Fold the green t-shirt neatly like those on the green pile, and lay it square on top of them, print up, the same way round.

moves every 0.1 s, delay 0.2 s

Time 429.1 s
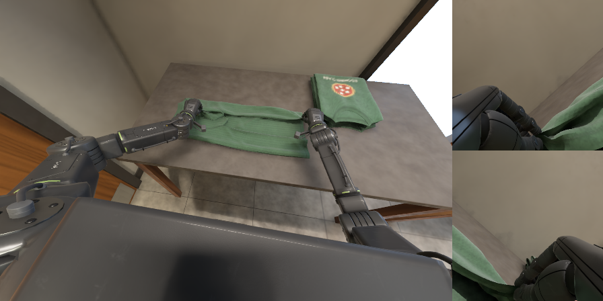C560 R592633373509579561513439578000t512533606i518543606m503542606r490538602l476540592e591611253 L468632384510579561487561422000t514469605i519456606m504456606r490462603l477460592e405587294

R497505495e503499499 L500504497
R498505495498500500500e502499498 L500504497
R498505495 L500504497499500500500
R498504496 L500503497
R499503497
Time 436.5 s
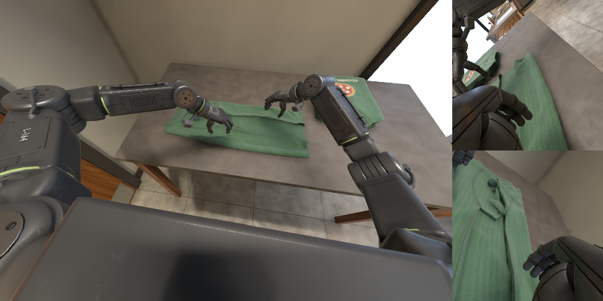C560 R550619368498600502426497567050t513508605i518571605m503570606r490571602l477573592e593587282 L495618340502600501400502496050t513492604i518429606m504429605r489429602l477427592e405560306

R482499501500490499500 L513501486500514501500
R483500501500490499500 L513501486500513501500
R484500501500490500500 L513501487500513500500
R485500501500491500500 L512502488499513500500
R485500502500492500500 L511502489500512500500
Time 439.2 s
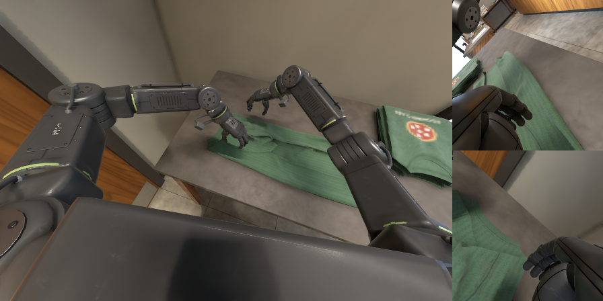C560 R534621370500600500408500540050t513508605i518571605m503570606r490571602l477573592e581581292 L508621328500600500408500540050t513492604i518429606m504429605r489429602l477427592e420563313

hold
hold
hold
hold
hold
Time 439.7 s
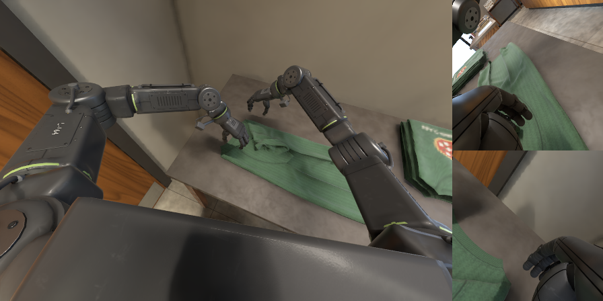C560 R534620369500600501408500540050t513508605i518571605m503570606r490571602l477573592e581581292 L508621327500600500408500540050t513492604i518429606m504429605r489429602l477427592e420563313

hold
hold
R501498498
hold
hold
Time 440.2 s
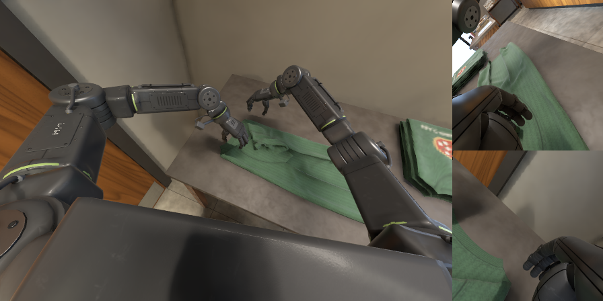C560 R534621370500600500408500540050t513508605i518571605m503570606r490571602l477573592e580581292 L507621328500600500408500540050t513492604i518429606m504429605r489429602l477427592e419563313

hold
R497503498500501500500 L498503499500501500500
R495508497500502500500 L496507499500502500500
R493513496500503500500 L495512499500503500500
R492516496500503500500 L494516499500503500500
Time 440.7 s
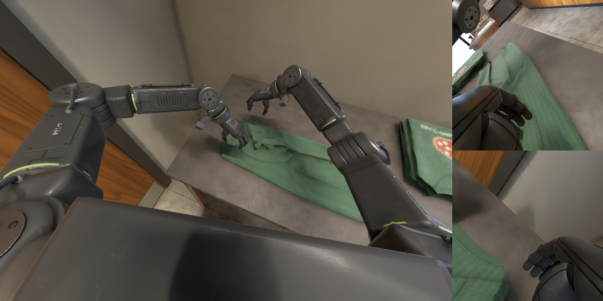C560 R534621370500600500409500540050t513508605i518571605m503570606r490571602l477573592e580581293 L507621328500600500408500540050t513492604i518429606m504429605r489429602l477427592e419563313

R492518496500503500500 L494519498500503500500
R493520497500503500500 L494521498500504500500
R495522497500504500500 L495522498500504500500
R497523497500504500500 L497523498
R498522498 L499522498500502500500
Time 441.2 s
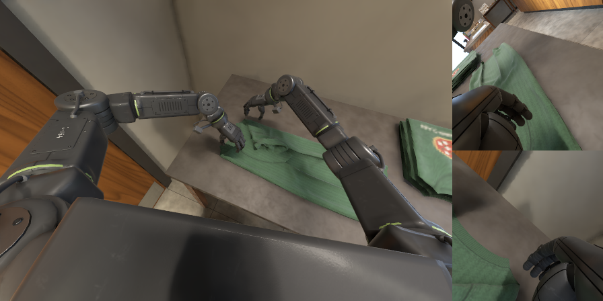C560 R530628369500600500410500544050t513508605i518571605m503570606r490571602l477573592e579585291 L505629328500600500411500545050t513492604i518429606m504429605r489429602l477427592e419567312

R499521498 L500521498
R500519499 L500519498
R500517499 L500517499e506506500
R500513499 L500512499
R500509498 L501508500
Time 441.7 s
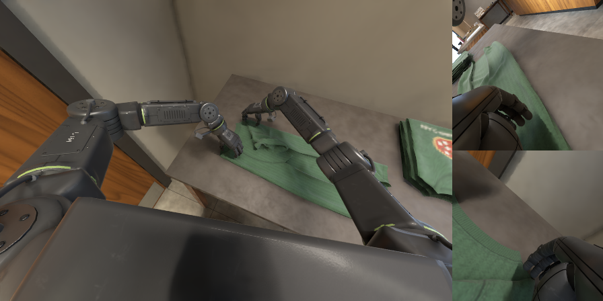C560 R529638369500600500412500547050t513508605i518571605m503570606r490571602l477573592e576589290 L504638328500600499412501547050t513492604i518429606m504429605r489429602l477427592e421573311

R500506498 L501506499
R500505498 L500505499
R500505499 L500505499
R500506499 L500505499
L500505499
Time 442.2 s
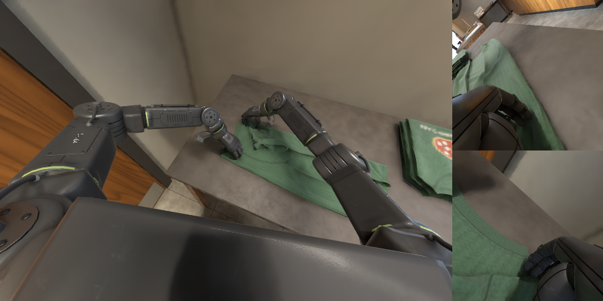C560 R529643369500600500412500547050t512508605i518571605m503570606r490571602l477573592e574590290 L504643328501600499412501548050t513492604i518430605m504430605r489429602l477427592e422574311

Rt501501500
hold
Li500499500
Rt502502500 Lm500499501
R501505499t502503500
hold
R501505499
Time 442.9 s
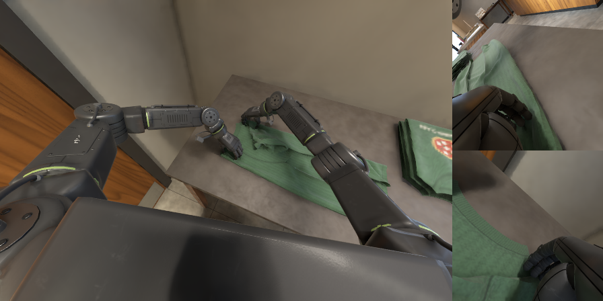C560 R529643370501600500412501547051t512507604i518571605m503570605r490571602l477573592e573590291 L504643329502600499412502548050t513492604i518430605m504430605r489429602l477427592e422575312

Rt501506501i500496500m500496500r500496500l500496500 L500505499t500495500i500504500m500503501r500504500l500505500
Rt501507501i500495500m500495500r500495500l500495500 Lt500494500i500505500m500505500r500505500l500506500
R501506499i500495500m500495500r500495500l500495500 Li500505500r500505500l500505500
Rt501505500i500496500r500496500l500497500 Lt500496500i500505500m500505500r500504500
Lt500491499i500505500m500502500r500504500l500503500
Lt502476494i500513498m500506499r500504500l500503500
R501506499500500501500t500506500 Lt503464487i499521496m500510498r500504500l500503500
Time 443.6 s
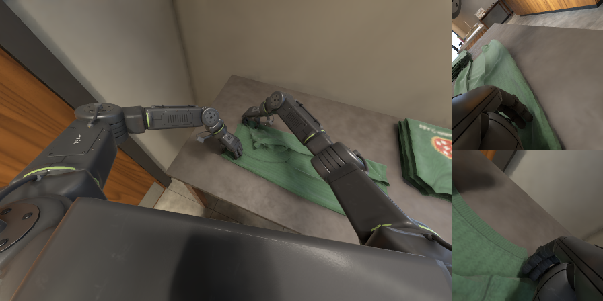C560 R529643370501600500412501547044t512508604i518565605m503565605r490565602l477567592e573590292 L505643329502600499412502548040t513486604i518433605m503434605r490435603l477434592e422575312

Lt503474490m500510499r500504500l500504500
Rm500499500 Lt501492498i500510498m500507500r500506500l500507500
Lt500504503i500505500m500504501r500507500l500507500
Rt500511500i500495500m500495500r500495500l500495500 Lt500498500i500508499m500505500r500506500l500506500
Rt500514500m500494500 Lt501494498i500510498m500506499r500505499l500504500
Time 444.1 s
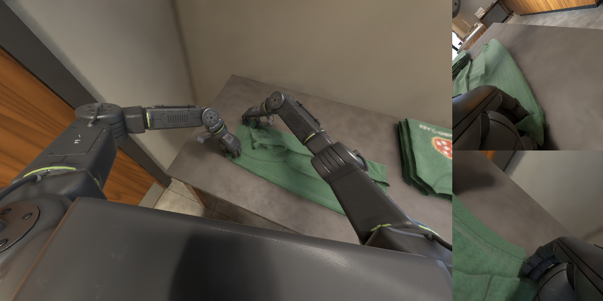C560 R529643370501600500412501547043t512508604i518564605m503564605r490564602l477566592e573589292 L504643329501600500412501547003t514460598i517446603m503443604r490442603l477441592e422575312

Rt501502500i500495500m500494500r500495500l500495500 Lt500495498i500508498r500504499l500503500
Rt501505500m500498500r500494500l500494500 Lt500500501i500505499m500502500r500504500l500503500
Rt502521496i499490498m501495498r500494500l500494500 Lt499504502i500503500m500501501
Rt503536490i499484495m501491497 Lt499506503i500502500m500500501
Rt505541485i499481493m500489496r500496500l500497500 Lt499506502r500502500l500501500
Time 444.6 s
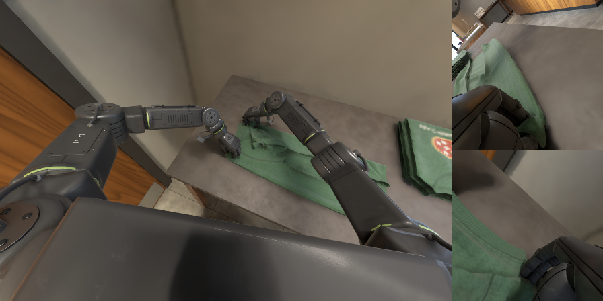C560 R530643370501600500412501547035t512510604i518558605m503558606r490557602l477558592e573589292 L505643329501600500412501547004t514463600i517447604m503447604r489449602l477448592e422575312

Rt504530487i500485494m500489497r500495500l500495500 Lt500505502i500501501
Rt503519491i500487495r500495500l500494500 Lt500505502i501500501l500501500
Rt502514495i500489497m500492498r500495500l500494500
Rt501510497i499490498m500493499r500495500l500495500 Lr500502499l500501500
Rt501505499i500493499m500494499
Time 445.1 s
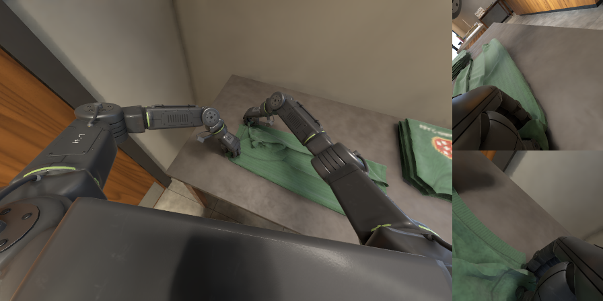C560 R529643370500600500412500547004t513533601i517549603m503552604r490549602l477550592e573590291 L505643328501600500412501547010t513470603i517448605m503447604r489450603l477449592e422575312

Rt501503500i500494499r500495500l500497500
Rt500501500i500496499m501495499l500497500 Lt500502501
Rt501508498i500493498m501494499r500496499 Lt500496499i500503499m500502500
Rt502518493i499488495m501492497 Lt501486495i500508497m500504499
Rt503522490i499485494m500490496 Lt503477489i499513495m500507498l500501500
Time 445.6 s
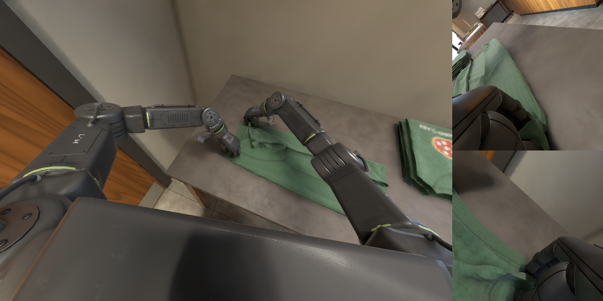C560 R529643370500600500412500547005t513530602i517547605m503549605r489545603l476545592e573590291 L505643328501600500412501547011t513470604i518448605m503447604r489452602l477450592e422575312

Lt503478489i499513495
Rt503522490r500497500l501499500 Lm500506498
Rt503523490i499484494m501490496r500496500l501498500 L499505500r500501500
Ri499484493 Lt503481490i500513495l500501500
Rt503524489i499483493m501489495r501496499l500498500
Rm501488495l500498500 Li500514495m501506498
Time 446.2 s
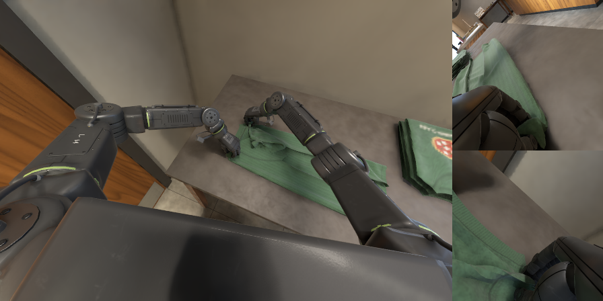C560 R529643370500600501412500547003t513531602i518546605m503548606r489543603l477543592e573590291 L505643328501600500412501548002t513464602i517450604m503450604r489452602l477451592e422575312

hold
Rt503525488i501483492r500497499 Lt503480490
R501506499 Lm500506498r500501500
hold
Ll500501500
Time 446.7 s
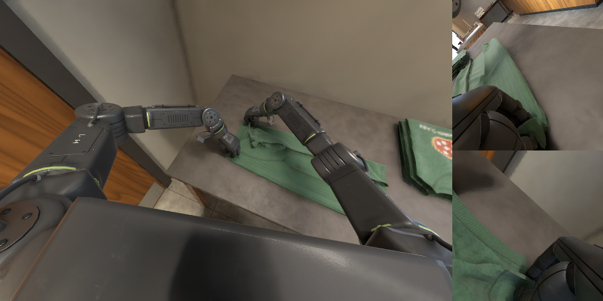C560 R529643370500600500412500547002t514531603i515546605m504547606r489541603l477541592e573590291 L505643329501600500412501547001t513464602i518450604m504450604r489453602l477452592e422575312

Rl500499500 Li499514495r500501500
Ri496483492 Lm500507498
R501503498 L499502499
R501499498 L499498499t503479489i499514495r500501500
R501494499 L499493500i499515495
R500489499 L499487500r500501500l500501500
R500484498 L500483499t503478489i499515494m500507497r500502500
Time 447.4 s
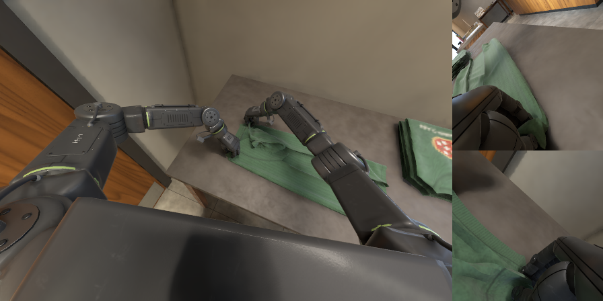C560 R529643369500600500412500547002t516531603i519546606m504547606r489540603l477540592e574590291 L504643328501600500412501547001t513464602i518451605m504451604r489454602l477453592e422575312

R501480497501499501500t500525488 L501481497l500501500
R501479498501499502500 L501481497500499501500l500501500
R502479498501499502500i497482492m500489495 L503480497i498515493
R501480498501499503500t500525488 L504481497500498500500m500508497r500501500
R502481498i497481492 L504482496t503478488
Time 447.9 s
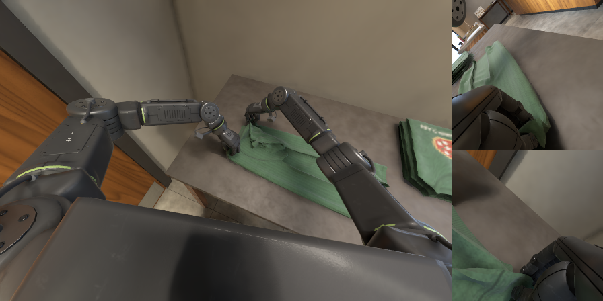C560 R530636369499600501412499547002t516532603i519546606m504547606r489539602l477540592e577589290 L504636328500600500412500547000t513464602i519451605m503451604r489455602l477454592e420571312

R503482498501499503500t501526488m499489495 L504483496
R503484498501498502500i498481491m499488494 L505483496500499500500i499516494l500501500e501490504
R503486498501498502500t500527487i497481491e506495501 L505486497t503477488
R503488499i497480491 L505488497500499500500
R502491499501500501500 L503492497i499517493r500502500
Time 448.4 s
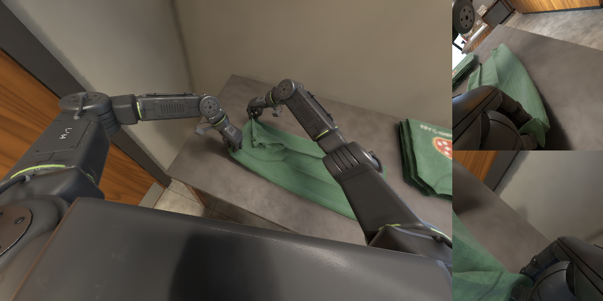C560 R530628368495600502411495545002t516531604i519546606m505546607r489539602l477540592e580587290 L506628327500600500411500545000t513464602i517451605m503452605r489456603l476455592e420567313

Lm501508497
R500498498500500501500
hold
Lt505476487l500501500
hold
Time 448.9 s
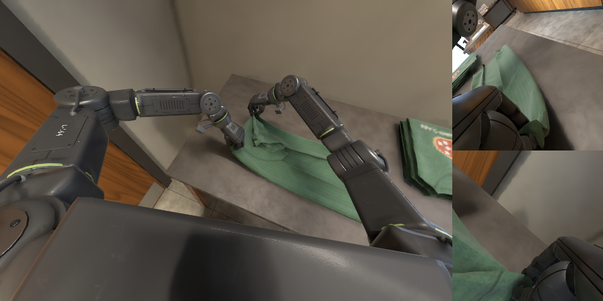C560 R531624368494600503411493544001t516532604i517546606m506546607r489539602l477540592e582586290 L507625326500600500410500545000t511464603i513451605m503452605r489457603l476455592e420565313

L500499499
R500498499 L501497499
R502493498 L503492498500499500500
R504487498501500501500 L506486496
R507481497501499502500 L508481493
R509477496501499502500 L510477492
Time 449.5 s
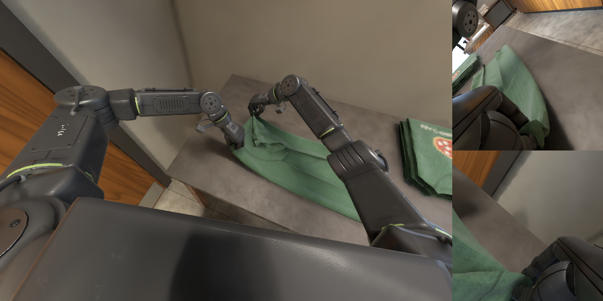C560 R531624368494600503411493544001t516532604i517546606m506546607r489539602l477540592e582586290 L508624326500600500410500544000t511464603i513451605m503452605r489457603l476456592e420565313

R511475495501499502500 L512475492
R512474494502499502500 L513474491500499500500
R514474493502499503500 L514474491
R515474492501499503500e517489496 L515473490
R517473492501499503500e520485496 L517473489500499501500
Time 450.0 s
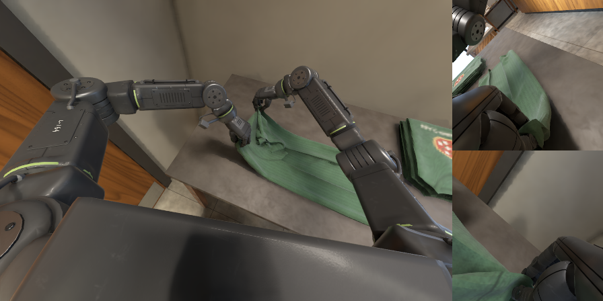C560 R535614367491599505410490543001t516532604i517546606m506546607r489539602l477539592e587583289 L512614323500600500410500544000t511464603i514451605m503452605r489457603l476456592e422560315

R518473492e520483496 L519474488e517482507
R520474491501499502500e519483495 L520474488501499502500e519481507
R520475491501499503500e519484494 L521475487501499502500
R521476490e518485492 L521475487501499502500
R521478489500499502500e518486492 L521477487501499502500
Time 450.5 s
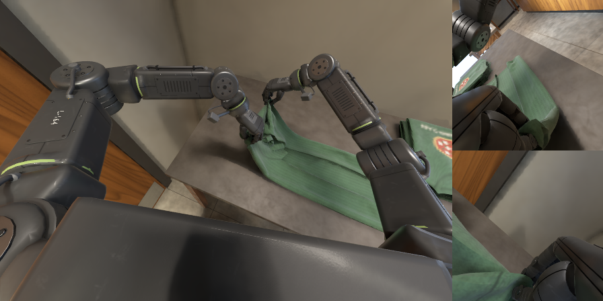C560 R542603364487599506410485542001t516532604i517546606m506546607r489539602l477539592e595578286 L520603319498600500409499542000t511464603i514451605m503452605r489457603l476456592e428553318

R521479488500499502500e518485491 L521479489501499501500
R521482488501499502500e517487490 L521483489501499501500
R520483490501499502500e516486490 L520484489501499501500
R519485491501499502500e514487492 L519486488501499501500
R517487492e511490493 L517487489501499501500
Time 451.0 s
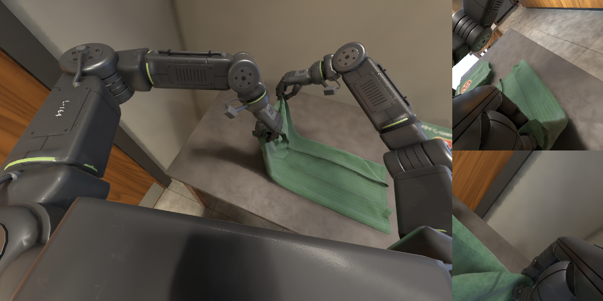C560 R552594360483598508410482540001t516532604i517546607m506546607r489539602l477539592e604572281 L529593314495600502409495541000t511464603i514451605m503452605r489457603l476456592e437547320

R514489493500499501500e507494495 L514490491
R508493495e503497498
L502498497
L499499499
R498499499
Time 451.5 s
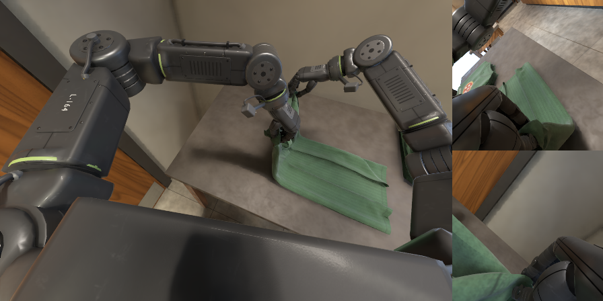C560 R559588357481598508410479539001t516532604i517546607m506546607r489539602l477539592e609567278 L537588311494600503409493540000t511464603i514451605m503452605r489457603l476456592e445543321

hold
hold
hold
R498499499 L498500498
hold
hold
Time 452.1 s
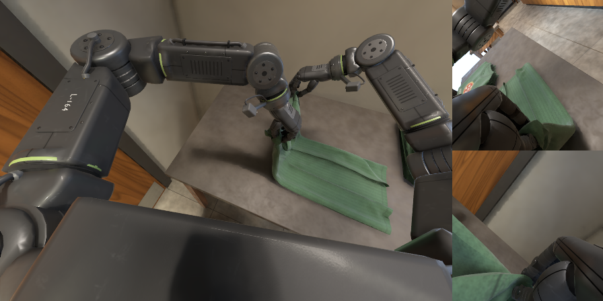C560 R559588357481598508410479539001t516532604i517546607m506546607r489539602l477539592e609567278 L537588310494600503408493540000t511464603i514451605m503452605r489457603l476456592e445543321

hold
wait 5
B499495500
B496486500
B493475500
B490465500
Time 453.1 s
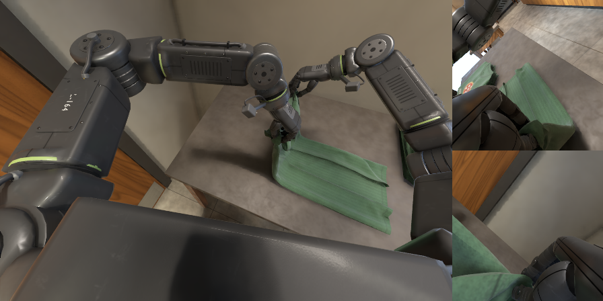C560 R559588357481598508410480539001t516532604i517546607m506546607r489539602l477539592e610567278 L537588310494600503408494540000t511464603i514451605m503452605r489457603l476456592e445543321

B487456500
B485448500
B484443500
B483440500
B482439500
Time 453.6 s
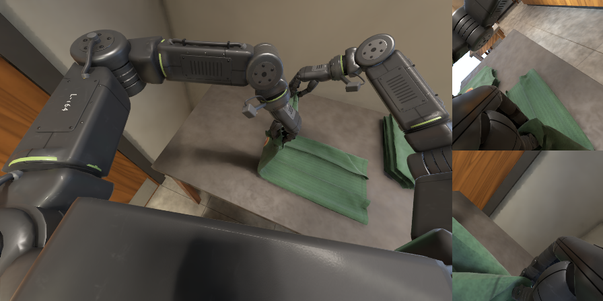C560 R559588357481598508410480539001t516532604i517546607m506546607r489539602l477539592e610567277 L537588310494600503408494540000t511464603i514451605m503452605r489457603l476456592e445543321

B482439500
B483442500
B485447500
B487453499
R496500500 B490462500
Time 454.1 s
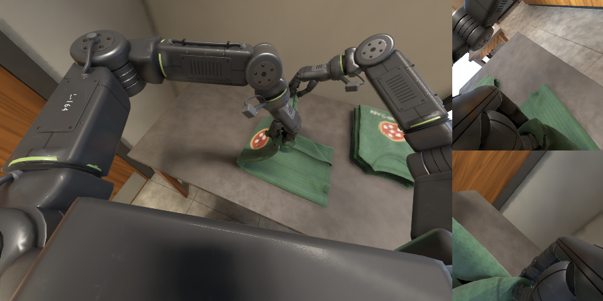C560 R559588357481598508410479539001t516532604i517546607m506546607r489539602l477539592e609567278 L537588310494600503408493540000t511464603i514451605m503452605r489457603l476456592e444543321

B492472500
B495482500
hold
hold
hold
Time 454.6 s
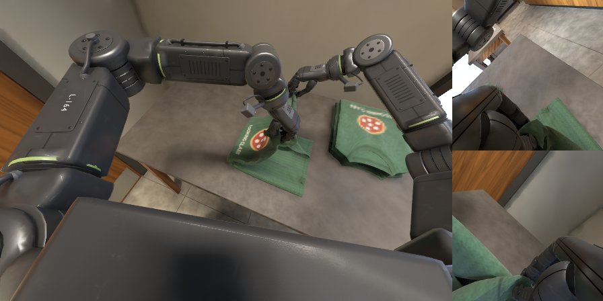C560 R558588357481598508410479539001t516532604i517546607m506546607r489539602l477539592e608567278 L536588311494600503408493540000t511464603i514451605m503452605r489457603l476456592e443543321

hold
hold
hold
hold
hold
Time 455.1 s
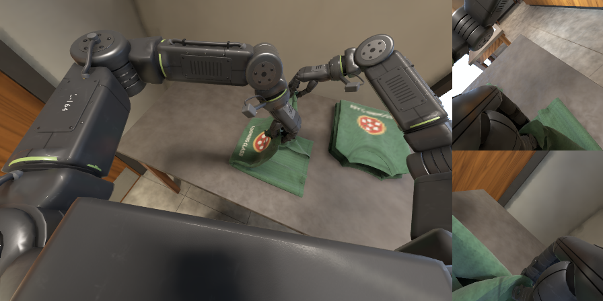C560 R559588357481598508410480539001t516532604i517546607m506546607r489539602l477539592e610567277 L537588310494600503409493540000t511464603i514451605m503452605r489457603l476456592e445543321

hold
hold
hold
hold
hold
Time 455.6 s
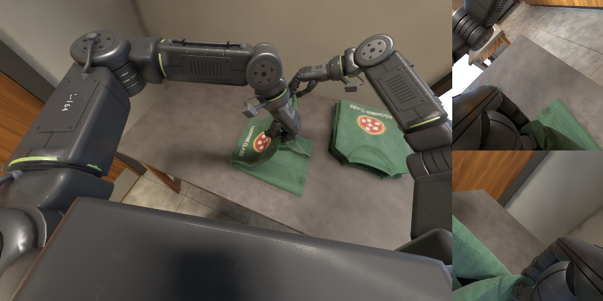C560 R559588357481598508410480539001t516532604i517546607m506546607r489539602l477539592e610567278 L537588310494600503408493540000t511464603i514451605m503452605r489457603l476456592e445543321

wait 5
R503502497 L503503496
R507506495501500501500 L508506494
R511509492501500502500 L512510492501500501500
R514512491501500503500 L515511492
R515513491501500503500 L516513491501500501500
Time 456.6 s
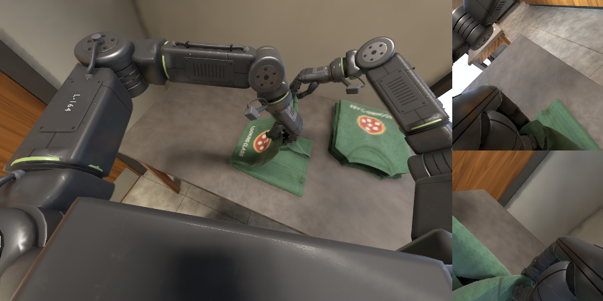C560 R560590356480598508410479539001t516532604i517546607m506546607r489539602l477539592e610568277 L539590309494600503408493540000t511464603i514451605m503452605r489457603l476456592e446543321

R515515491501500503500 L516514491500500501500
R515517491502500502500 L515516490501500502500
R515518491502500503500 L515518490
R515520491502500503500 L515519489501499501500
R515522491501500503500 L516521489501499501500
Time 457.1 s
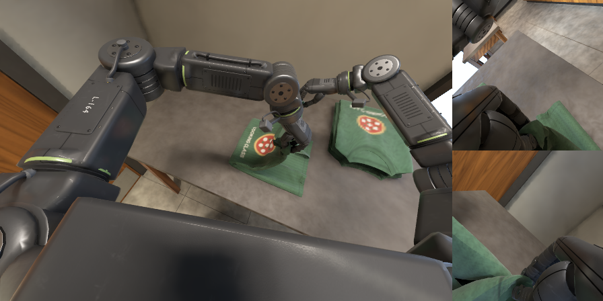C560 R567596352476597510411474538001t516532604i517546607m506546607r489539602l477539592e613572271 L546596306491600504409490540000t511464603i514451605m503452605r489457603l476456592e454545321

R515523492501500503500 L516521489501500501500e522506497
R515524492502500503500m498488494 L516523489501500502500
R514524492502500504500 L515524489501500502500
R513524492502500504500m500487494 L515525490501500502500
R511524492501500503500t501527486i499479490 L514525490501500502500e519519494
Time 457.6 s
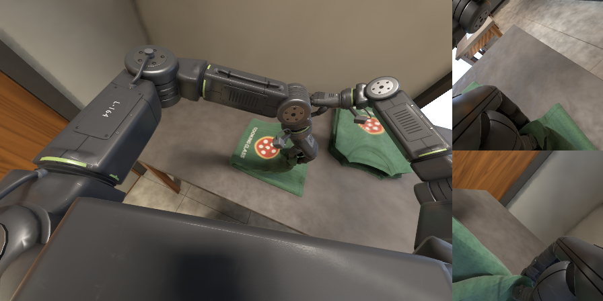C560 R574606349471595513413468537001t515532604i517546607m502546607r489539602l477539592e615576265 L553606302488599505409487539000t511464603i514451605m503452605r489457603l476456592e464548320

R510525492501500503500e499508494 L513525491e518526493
R510525493502500503500 L511525491502500501500e515531492
R509524494502500503500 L509525492502500501500e513532491
R507523495502500503500 L507525493502500502500e511532490
R506523496501500503500 L506523495e509531490
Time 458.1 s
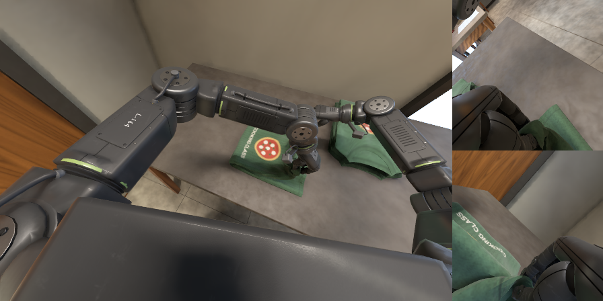C560 R579618346465593515415462536001t515532604i517546607m502545607r489539602l477539592e615581261 L559617298485599506409484539000t511464603i514451605m503452605r489457603l476456592e472557317

R505521497501500502500 L505521496501500502500e508529490
R504519497501500502500 L503520497e506527490
R502516497501500502500 L502517498501500501500e505523490
R501513497 L501515497501500501500e504518491
R499509498501500501500 Le503512494
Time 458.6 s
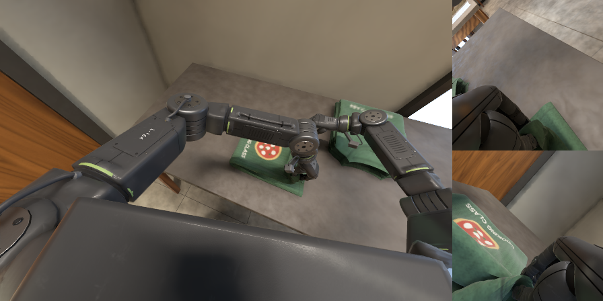C560 R582627345461591517417458536001t515532604i517546607m502545607r489539602l477539592e613585260 L562627297482598507410481539000t511464603i514451605m503452605r489457603l476456592e476570313

L499504498
hold
hold
R500501499 L498502499
R500503499 L498504498e500508497
R500505499 L498507497e500512495
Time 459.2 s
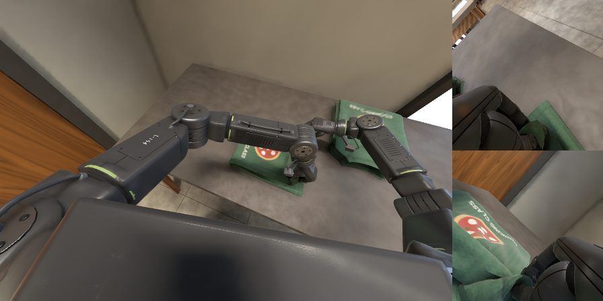C560 R582631345460590517417456535001t515532603i517546607m502545607r489539602l477539592e612587260 L563631296481598508410479539000t511464603i514451605m503452605r489457603l476456592e477575311

R500506499 L498508496e500514494
R501507499 L498509496
R501507499 L498509495
R500506500 L499508496
R500505500 L499507496
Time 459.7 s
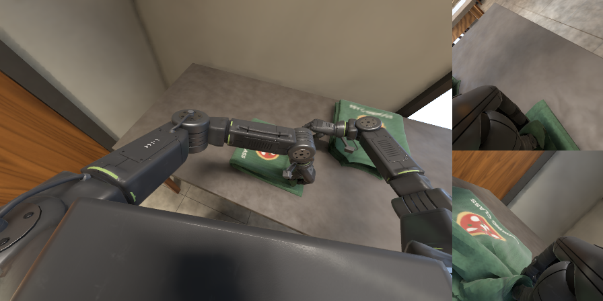C560 R583633345460590517417456535001t515532603i517546607m502545607r489539602l477539592e611588260 L562634295481598508410479539000t511464603i514451605m503453605r489457603l476456592e477579310

R499503500
R499501500
hold
hold
hold
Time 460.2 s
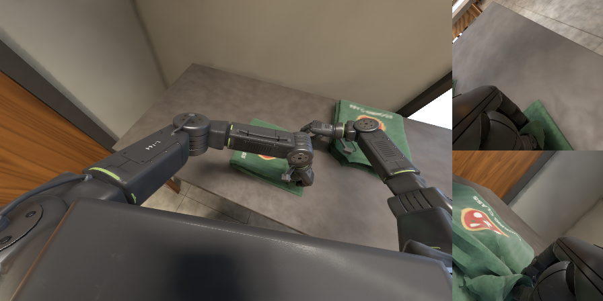C560 R583635345460590517417456535001t515532603i517546607m502545607r489539602l477539592e610589261 L562636294481598508410479539000t511464603i514451605m503453605r489457603l476456592e477581309

hold
R499498499499500498500t501526487i499479491l500501500 L499499499t505477488l500499500
R500497499499500497500t499513494i500491496m502499497r499509502l497508502 L499498499500500499500t503490495i503508497m501498499r500492501l498492502
R500495499498500495500t498490501i501515501m501514500r497525502l497524502 L500496498499500498500t502514502i503489501m500484501r499478501l498480502
R500495499498500494500t497475501i500524499m501524499r498532501l500529500 L500496498t501529502i502477500m500479501r500475500l500474500
R500494499498500494500t497471501i499523499m501525498r501520499l503523498 L500496499499500498500t501532501i502476499r501479498l501482499
R499495499498500495500t499480500i500515498m500515498r503508498l502513498 Lt500520500i502485499m500488499l501488498
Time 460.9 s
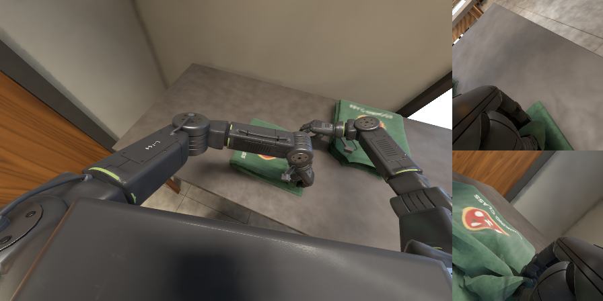C560 R584635345464592516416460536012t514529604i518553607m503554607r487555604l474556594e611588261 L563636294482598508410481539013t512470604i516446606m503443606r488443604l474442594e477581309

Rt500492500r502505498l501507499 L499497499t500507499i501495499l502494499
Rt500499500m500501500 L499498499500500499500r500498500
Li500501500
hold
hold
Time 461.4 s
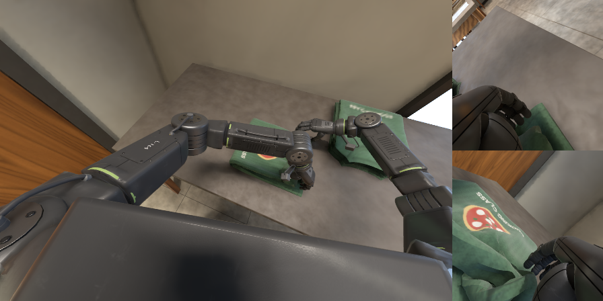C560 R584633345469594514414466537056t512505605i518573605m503573605r489573602l477574592e612586261 L563635294484598507410482539056t513495604i518427605m503427605r489427602l477425592e476581309

R499494499499500498500t500495500i500505500m500505500r500506500l500506498 L499495499499500499500t500504500i500495500m500496500r500495500l500495498
R499490499498500496500t500493500i500507500m500507500r500508500l500507497 L498490500499500497500t500507500i500492500m500493500r500492500l499493497
R499486499497500494500l500506497 L497485500498500496500
R498485498497500493500 L497483501498500495500r500497500
R498484498497500492500 L497483502498500495500
R497484498496500491500 L497484503498500494500
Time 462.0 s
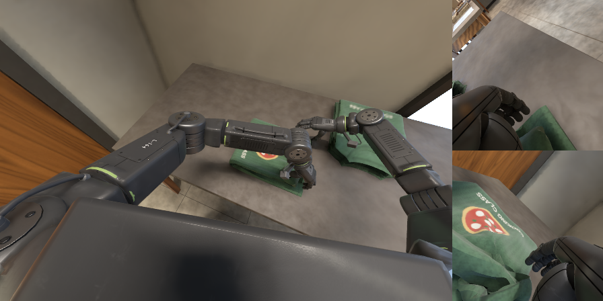C560 R584630345473596511412471538068t512499605i518580605m503580605r489581602l477578590e613584261 L562632294487599505409486539068t513501604i518420605m503420605r489419602l477422590e474581310

R496487498496500490500 L495487503497500494500
R494488499496500489500 L493489505497500493500
R491491499495500488500 L491491507497500493500
R488492500495500488500 L489492509497499492500
R485493502495500488500 L488493511496500492500
